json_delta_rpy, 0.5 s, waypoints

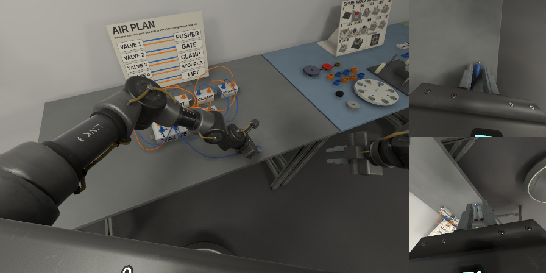R 471 -345 171, 41 28 -86, -89 -6 -45, 22. L 574 -149 16, 34 -62 -71, -88 -48 0, 22. Base. Camera 123 9 675, 59 8 -81, 14 -99 0

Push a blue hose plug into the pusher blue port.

{"right": {"position": {"x": -0.2, "y": 0.3, "z": 0.2}}, "left": {"position": {"x": 0.1, "y": -0.2, "z": -0.2}, "grip": 0.00}}
